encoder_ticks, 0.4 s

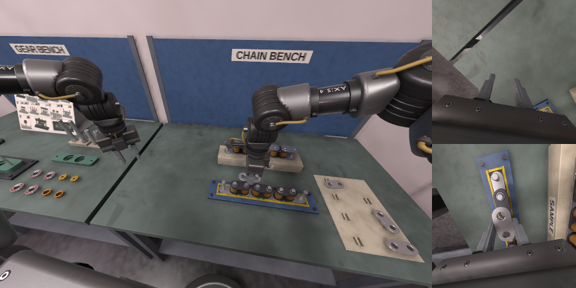R joints 113 5 -109 104 -68 18 95, 471 -39 127, 0 -1 -100, 100 6 0, 36. L joints 135 55 -131 121 -76 19 12, 430 405 171, 0 0 -100, 68 -73 0, 39. Torso joints 708. Base. Camera 133 18 562, 74 15 -66, 20 -98 0
3333,2100,804,3227,1270,2258,3128,36,3585,2678,556,3421,1183,2268,2179,39,708,0,0,2048

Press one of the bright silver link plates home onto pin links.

3310,1988,814,3127,1272,2265,3148,0,3585,2677,556,3421,1183,2269,2181,39,708,0,0,2048
